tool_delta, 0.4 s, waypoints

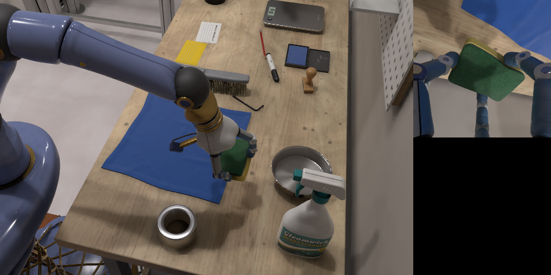R 62 701 532, 36 93 7, 29 -18 94, 67, tips 0 -43 147, 36 21 147, -35 20 147. Camera 1723, 0 76 65, 100 -1 0

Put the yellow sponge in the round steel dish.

R425543538502480522482t500505499i495497499m505497499
